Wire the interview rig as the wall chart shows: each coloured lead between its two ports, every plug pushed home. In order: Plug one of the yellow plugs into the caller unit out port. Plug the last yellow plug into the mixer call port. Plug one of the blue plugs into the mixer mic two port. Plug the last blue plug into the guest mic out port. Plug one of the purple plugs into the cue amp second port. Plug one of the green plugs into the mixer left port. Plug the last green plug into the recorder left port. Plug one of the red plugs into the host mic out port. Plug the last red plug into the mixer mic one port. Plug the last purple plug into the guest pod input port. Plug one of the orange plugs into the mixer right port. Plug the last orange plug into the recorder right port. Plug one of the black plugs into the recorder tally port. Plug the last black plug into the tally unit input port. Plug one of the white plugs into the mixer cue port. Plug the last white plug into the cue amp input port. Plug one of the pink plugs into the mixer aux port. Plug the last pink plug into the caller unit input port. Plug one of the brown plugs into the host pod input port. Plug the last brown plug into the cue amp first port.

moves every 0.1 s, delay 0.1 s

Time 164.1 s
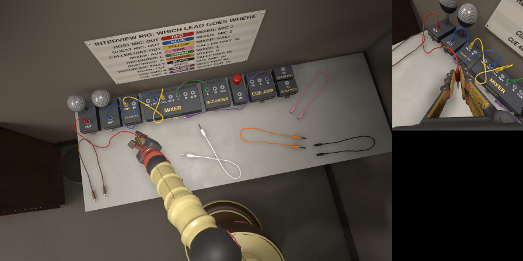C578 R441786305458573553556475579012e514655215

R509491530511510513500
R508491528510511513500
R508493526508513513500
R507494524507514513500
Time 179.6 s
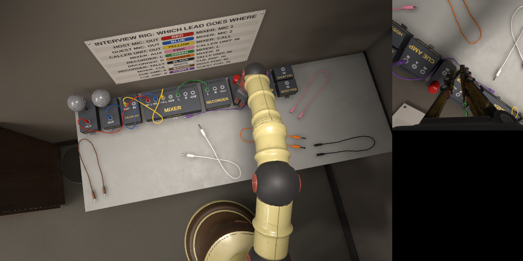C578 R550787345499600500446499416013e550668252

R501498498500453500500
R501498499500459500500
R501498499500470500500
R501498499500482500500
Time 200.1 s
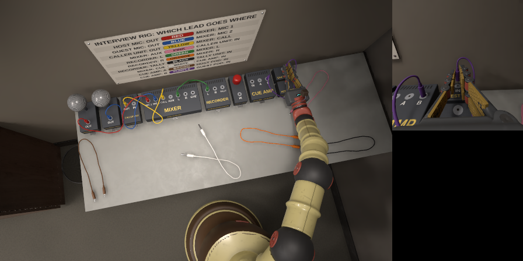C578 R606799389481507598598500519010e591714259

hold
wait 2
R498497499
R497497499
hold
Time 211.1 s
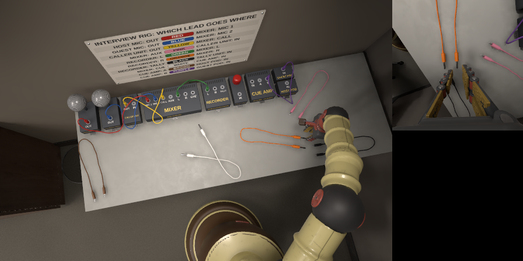C578 R626803311508600499515500599026e584667238

R479520502
R483520501501499500500
R489519500
R494517499
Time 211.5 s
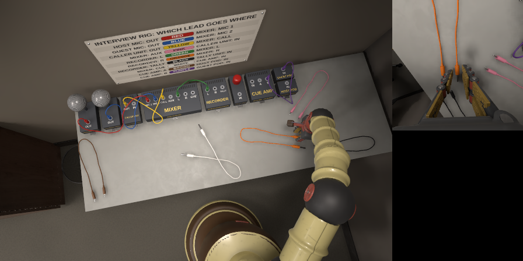C578 R618812311508600499515500599026e582671241

R497513501
R499508501
R499504500
R499501499
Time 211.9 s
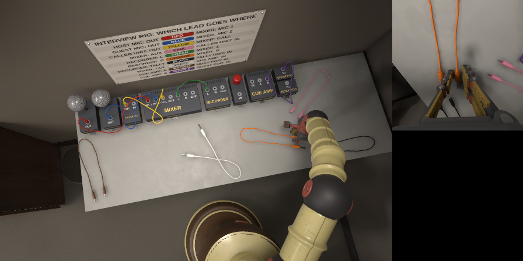C578 R617818312508600500515499599025e582674244

hold
hold
R499501498499500500474
hold
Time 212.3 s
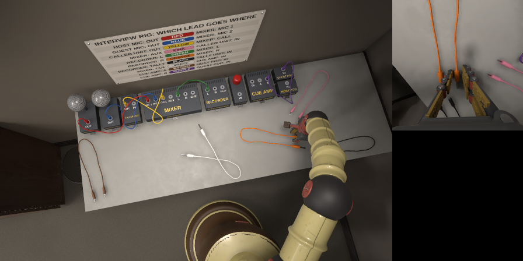C578 R617818312508600500515499599025e582674244

hold
hold
hold
hold
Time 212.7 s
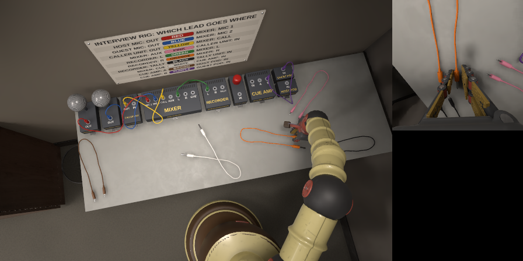C578 R617818312508600500515499599019e582674244

hold
hold
R499500498
hold
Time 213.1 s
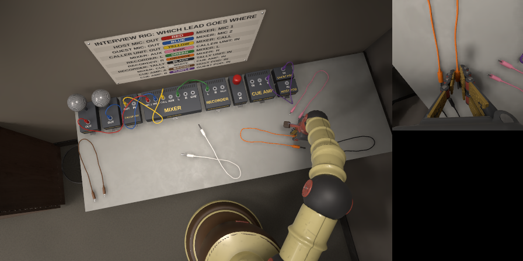C578 R617818312508600500515499599013e582674244

hold
hold
hold
Re497509498
hold
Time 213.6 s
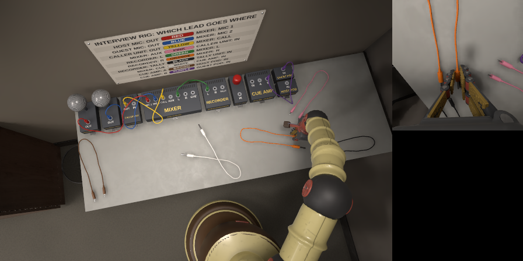C578 R617818312508600499515499599012e582674244

hold
Re494519489
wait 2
Re493522487
R499499498
R500488498502502499500
R500474498505504498500
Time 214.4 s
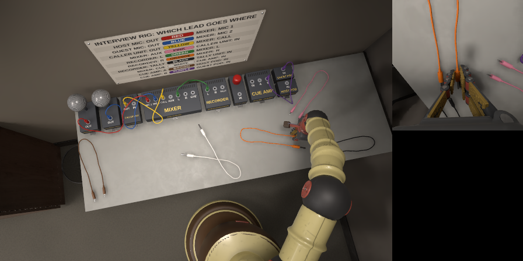C578 R617818312508600499515499599012e582675243

R499461499509507498500
R496457500511511499500
R491458503513513499500
R484461505514513500500
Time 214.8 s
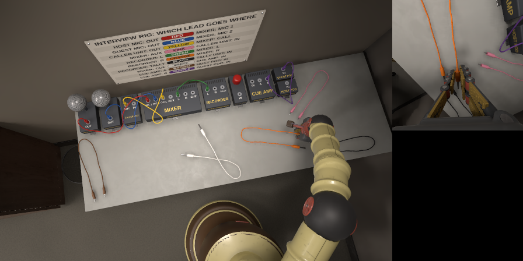C578 R616802312511599513527485595012e578665234

R471467507515512502500
R459473509515511503500
R450482510514508503500
R446490511514506504500
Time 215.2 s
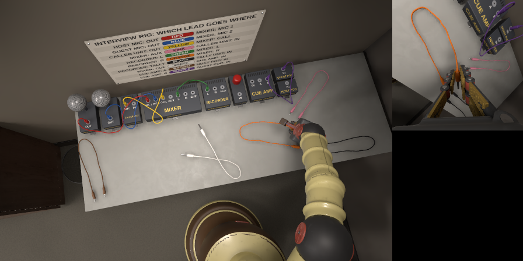C578 R603789315513594532544466583012e569655221

R445494512515504504500
R445494512516503504500
R446493513517502505500
R447494513518502506500
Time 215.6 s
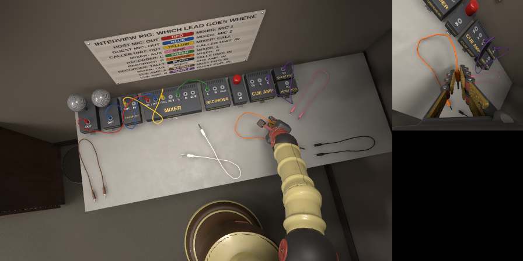C578 R579787321510585551551451571012e559651215

R446494512518501507500
R442494511517501509500
R448495509514500509500
R463497507510500507500
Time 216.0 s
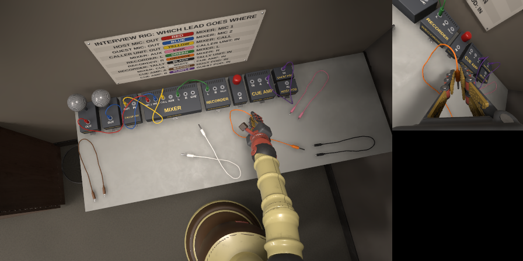C578 R559785325505573568557442558012e552663200

R483498504505500503500
R492498503503501502500e498507498
R490498503503500503500
R486497501503499503500e498511495
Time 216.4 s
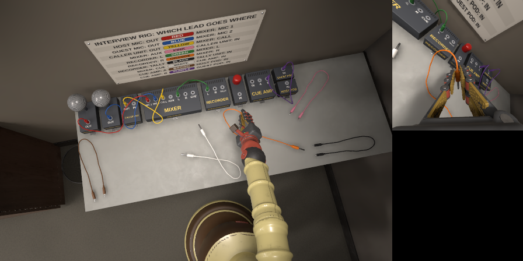C578 R551785327502568573561441553012e550673193

R486496500503499503500
R488498500503499503500
R489498502503499503500
R486498503503499504500
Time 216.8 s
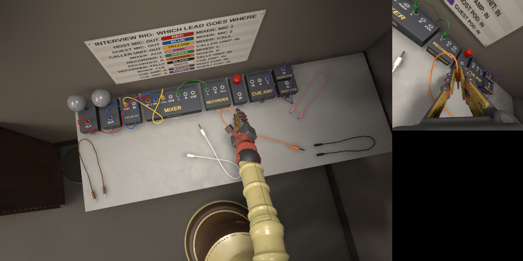C578 R545784328499565576563441551012e549676192

R471497506506501509500
R455496509509503514500
R448495511510505516500
R449493512510506516500
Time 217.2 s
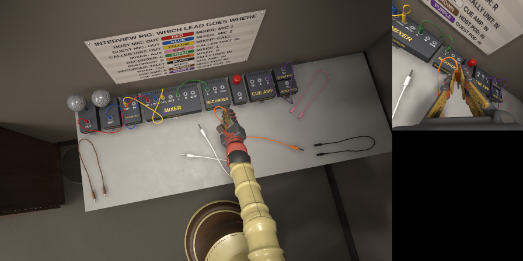C578 R531784331493557582573447543012e547677194

R452493510509507517500
R455493509509506517500
R456493509509506517500
R456493509509506517500
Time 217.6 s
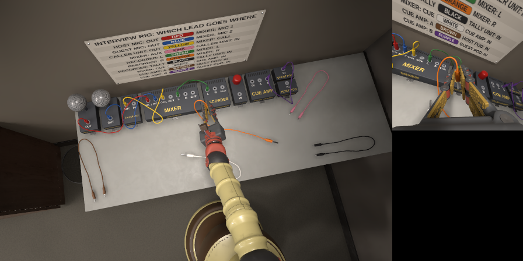C578 R510782336489544589588462529012e542679199

R456494512510506517500
R459497515510506516500
R468503523510506516500
R479508529510507515500
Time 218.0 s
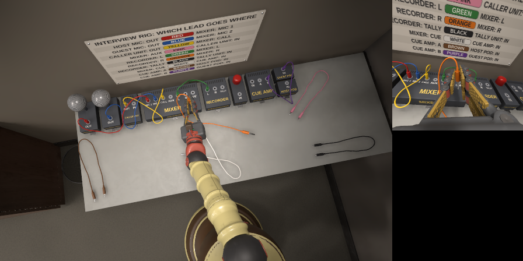C578 R492781342489529595597482517012e533686207

R491513531510507513500
R498516528509506511500
R501520520506504507500
R502521512503502503500
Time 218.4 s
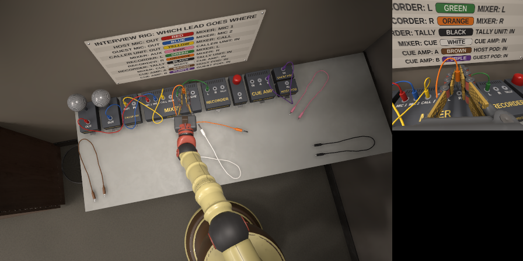C578 R487787355494515599600499506012e525700219

R502517506
R502510502
R502504500
hold
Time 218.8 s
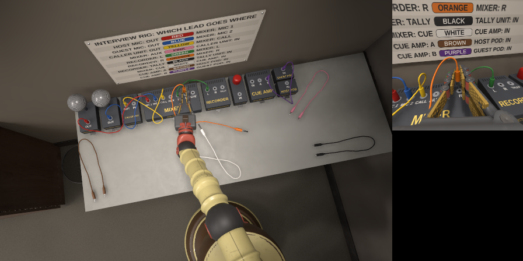C578 R487795357495514599600500505012e523708225

hold
hold
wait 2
R502498499
R503498499
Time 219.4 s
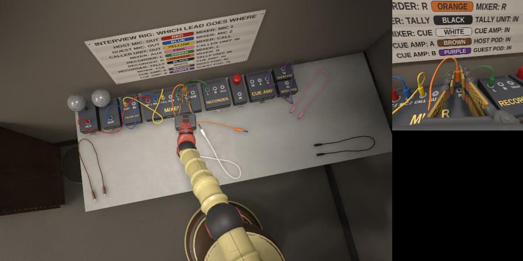C578 R487795358495514599600500505012e523708225

hold
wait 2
R500499499
R501502499e497504506
R501503499
